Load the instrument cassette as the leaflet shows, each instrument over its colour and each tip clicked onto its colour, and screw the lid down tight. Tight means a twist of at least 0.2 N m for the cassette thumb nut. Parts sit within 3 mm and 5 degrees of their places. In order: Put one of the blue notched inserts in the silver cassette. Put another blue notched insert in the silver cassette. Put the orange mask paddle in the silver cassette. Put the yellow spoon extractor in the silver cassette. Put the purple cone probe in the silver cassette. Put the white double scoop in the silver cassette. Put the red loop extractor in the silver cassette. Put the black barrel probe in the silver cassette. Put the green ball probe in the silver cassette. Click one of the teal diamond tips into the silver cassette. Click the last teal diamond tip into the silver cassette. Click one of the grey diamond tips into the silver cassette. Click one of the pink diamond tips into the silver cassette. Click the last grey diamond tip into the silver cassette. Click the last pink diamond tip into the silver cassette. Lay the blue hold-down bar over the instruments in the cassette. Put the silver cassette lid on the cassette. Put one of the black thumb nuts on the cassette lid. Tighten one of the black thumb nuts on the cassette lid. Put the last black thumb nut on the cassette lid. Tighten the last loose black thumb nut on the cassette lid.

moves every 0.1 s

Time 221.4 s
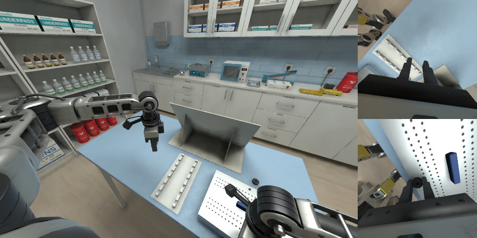C533 R548624272500600499575500566025e610565235 L475598339500600500487500599029e408540312

R499499501500554500500
R499499501500554500500e497511495
R499499501500554500500
R499499501500554500500
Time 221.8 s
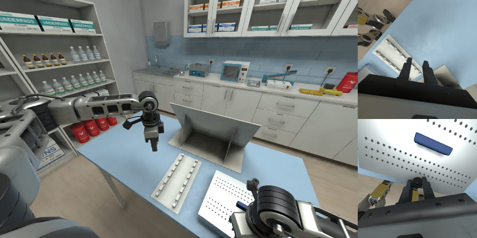C533 R548624272500600499600500490025e609570233 L475598339500600500487500599029e408540312

R499499501500554500500
R500499501500554499500
R500499501500554499500
R500499501500555500500
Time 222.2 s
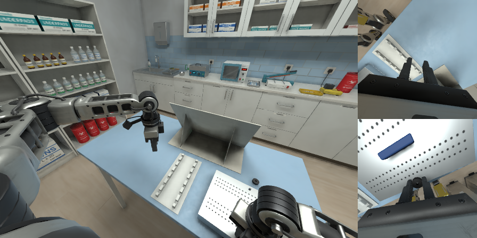C533 R548624272500600500561500421025e606577229 L475598339500600500487500599029e408540312

R500499501500555500500
R500499501500550500515
R500499500500531500513
R500499500500511500500
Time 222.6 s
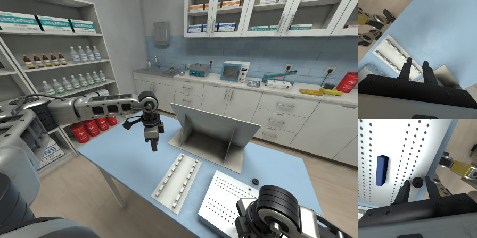C533 R548623272500600500498500400038e603582226 L475598339500600500487500599029e408540312

hold
R500501500500496500500
R499501500500477500500
R500500500500457500500e509485509
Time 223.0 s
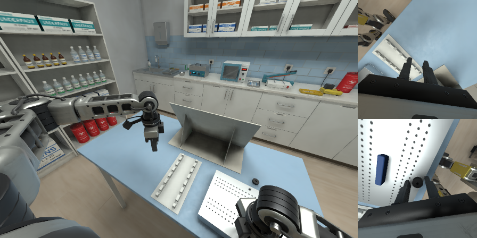C533 R548624272500600500511500401038e603581227 L475598339500600500487500599029e408540312

R500499500500448500500
R500500500500446500500
R500500499500446500500
R500500499500446500500
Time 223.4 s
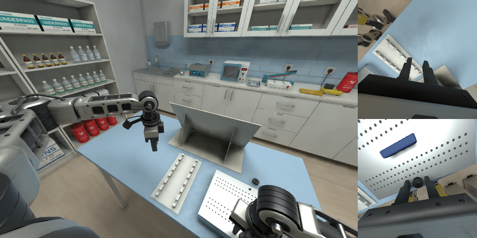C533 R548623272500600500579500438038e607574231 L475598339500600500487500599029e408540312

R500500500500446500500
R500500500500446500500
R500500500500446500500
R500500500500446500500
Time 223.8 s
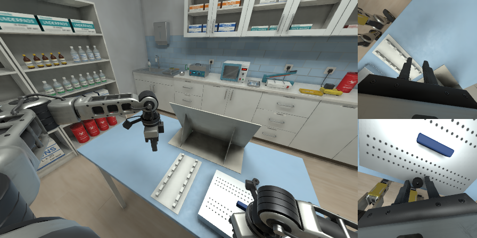C533 R548623272500600500599500515038e609568234 L475598339500600500487500599029e408540312

R500500500500446500500
R500500500500446500500
R500499500500446500500e504484507
R500499500500446500500
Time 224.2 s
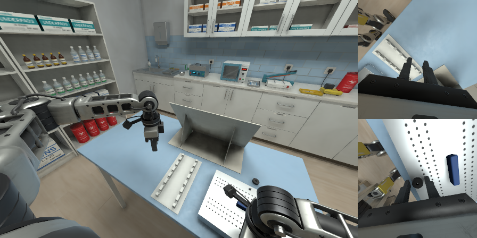C533 R548623272500600500557500582038e611562237 L475598339500600500487500599029e408540312

R500500500500446500500
R500500500500446500500
R500500501500446500500
R500500500499446500500
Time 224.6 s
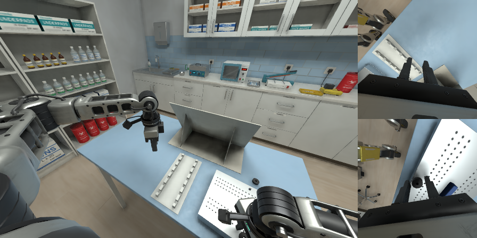C533 R548623272500600500479500598038e612557239 L475598339500600500487500599029e408540312

R500500500499446500500
R500500500500446500500
R500500500500446500500
R500500500500446500500e499485507
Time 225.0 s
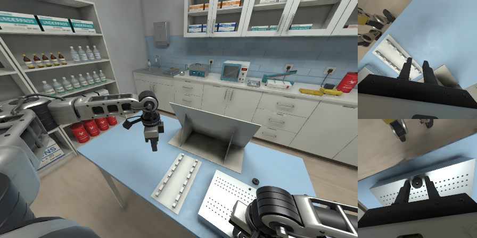C533 R548623272500600500415500552038e612552242 L475598339500600500487500599029e408540312

R500500500500446500500
R500499500500446500500
R500500500500446500500
R500500500500446500500
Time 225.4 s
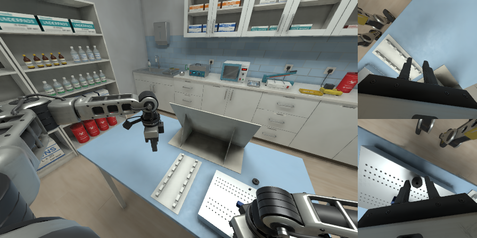C533 R548623272500600500404500474038e611546244 L475598339500600500487500599029e408540312

R500500500499446500500
R500500500500450500500
R500500500500469500500
R500499500500489500500
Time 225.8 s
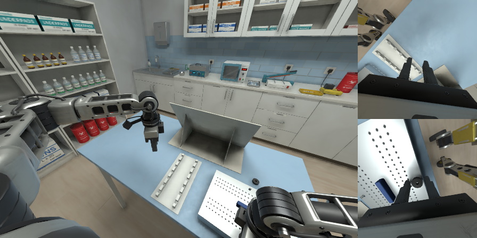C533 R548624272500600500441500419038e610542246 L475598339500600500487500599029e408540312

hold
hold
R500500500500500500481
hold
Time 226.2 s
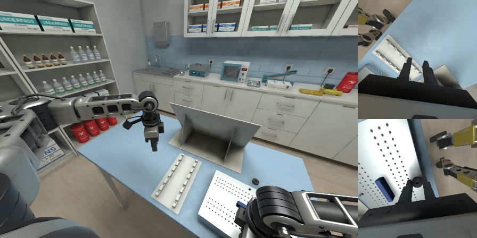C533 R548623272500600500442500418025e610542246 L475598339500600500487500599029e408540312

hold
hold
R500500500500504500500
R500500500500523500493
R500500500500543500504
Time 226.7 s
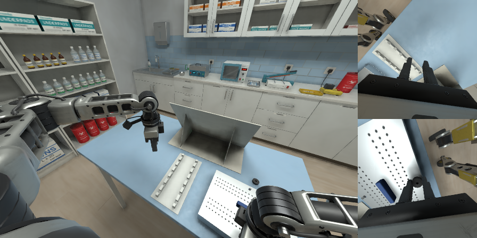C533 R548623272500600500431500428025e611543246 L475598339500600500487500599029e408540312

R500500500500552500500
R500500500500554500500
R500500500500554500500
R500500500500554500500e501509496
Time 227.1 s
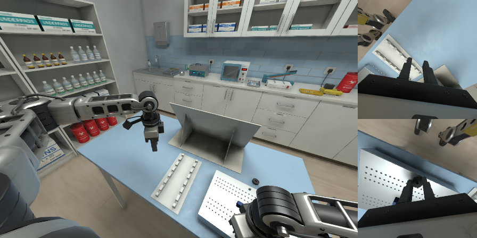C533 R548623272500600500400500499025e611548243 L475598339500600500487500599029e408540312

R499500500500554500500
R499500500500554500500
R499500500500554500500
R499500500500554500500
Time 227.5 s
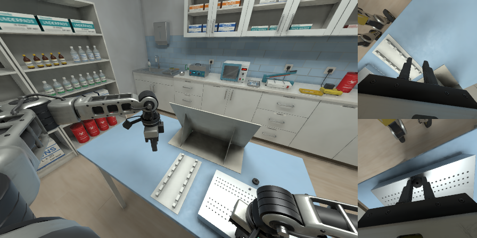C533 R548623272500600500430500572025e612553241 L475598339500600500487500599029e408540312

R499500500500554500500
R499500500500554500500
R499500500500554500500
R499500500500554500500
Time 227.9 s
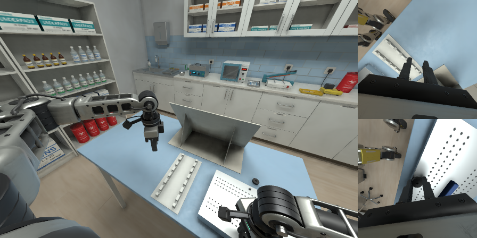C533 R549623272500600500504500600025e611559238 L475598339500600500487500599029e408540312

R498500501500554500500
R498500501500554500500e498510496
R499500501500554501500
R499500501500554501500
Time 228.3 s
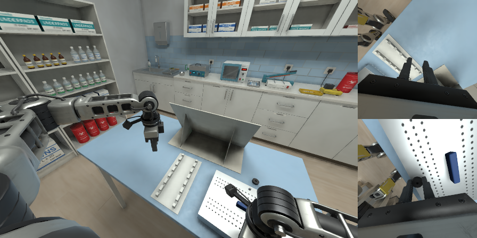C533 R549623272500600499576500565025e611564236 L475598339500600500487500599029e408540312

R499500501500554500500
R499500501500554500500
R499500501500554500500
R499500501500554500500
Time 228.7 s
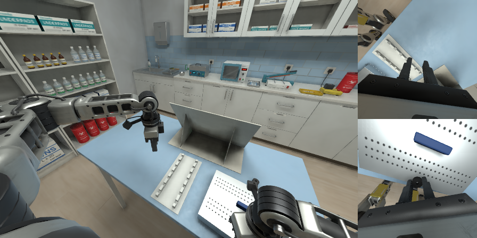C533 R548623272500600499599500490025e609570233 L475598339500600500487500599029e408540312

R500500501500554500500
R500500501500554500500
R500500501500554500500
R500500501500554500500
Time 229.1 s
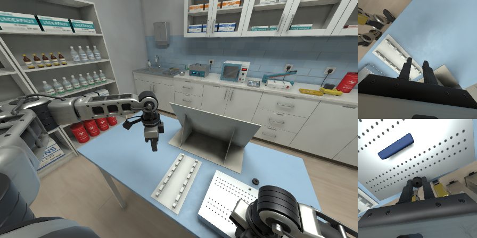C533 R548623272499600500561500421025e606577229 L475598339500600500487500599029e408540312

R500500501500554499500e493512495
R500500501500550499514
R500500501500532500513
R500500500
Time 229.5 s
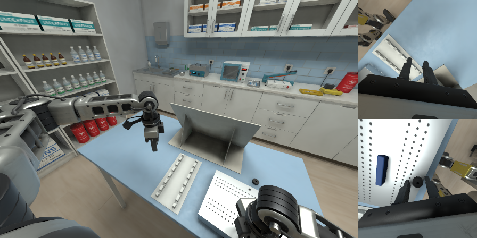C533 R548623272500600500498500400038e603581227 L475598339500600500487500599029e408540312

hold
R500500499500496500500
R500500499500477500500
R500500500500457500500
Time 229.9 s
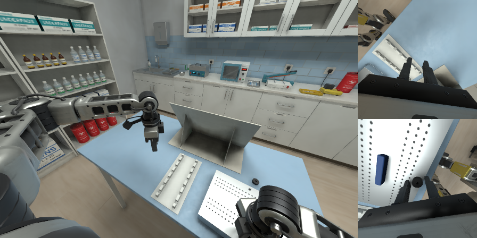C533 R548623272499600500511500401038e604580227 L475598339500600500487500599029e408540312

R500500500500448500500
R500500500500447500500
R500500500500447500500
R500500500500447500500
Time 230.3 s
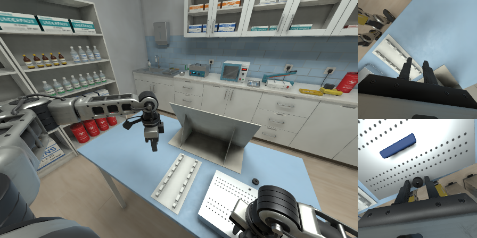C533 R548624272500600500578500438038e607574231 L475598339500600500487500599029e408540312

R500500500500446500500
R500500500500446500500
R500500500500447500500
R500500500500447500500
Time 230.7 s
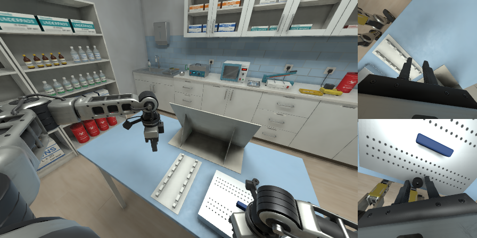C533 R548624272500600500599500513038e609568234 L475598339500600500487500599029e408540312

R500500500500446500500
R500500500500446500500e504484508
R500499500500447501500
R500499500500447501500
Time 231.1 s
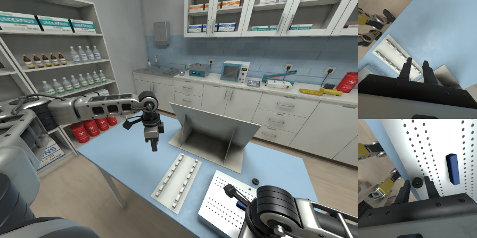C533 R548623272500600500559500581038e611562237 L475598339500600500487500599029e408540312

R500500500500446500500
R500500500500446500500
R500500500500447500500
R500500500500447500500
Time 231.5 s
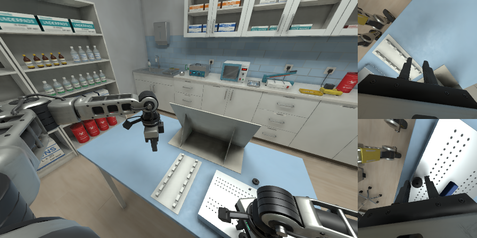C533 R548623272500600500482500598038e612557239 L475598339500600500487500599029e408540312

R500500500500446500500
R500500500500446500500
R500500500500447500500
R499500500500447500500e500485507
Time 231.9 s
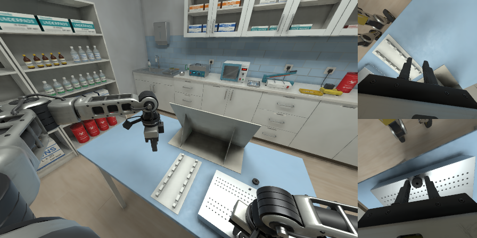C533 R548623272500600500417500555038e612552242 L475598339500600500487500599029e408540312

R500500500500447500500
R500500500500446500500
R500500500500446500500
R500500500500447500500
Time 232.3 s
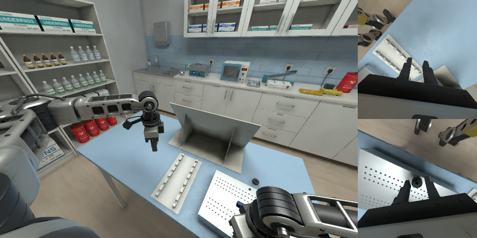C533 R548624272500600500402500478038e611546244 L475598339500600500487500599029e408540312

R500500500500447500500
R500499500500450500500
R500499500500469500500
R500500500500489500500
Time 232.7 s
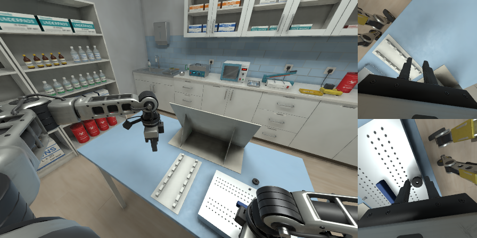C533 R548623272499600500437500423038e611542246 L475598339500600500487500599029e408540312

hold
hold
R500500500500500499482
hold
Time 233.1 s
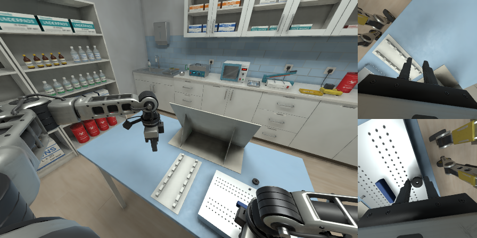C533 R548623272500600500438500421025e610542246 L475598339500600500487500599029e408540312

hold
hold
R500500500500504500493
R500500500500522500504
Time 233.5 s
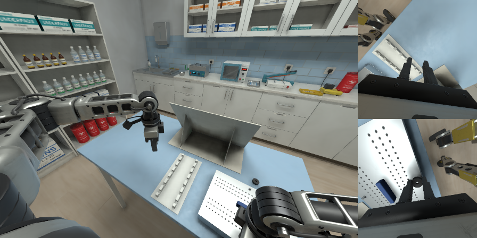C533 R548623272500600500433500425024e610542246 L475598339500600500487500599029e408540312

R500500500500542500500
R500500500500551500500
R500500500500552500500
R500500500500552500500e502509495
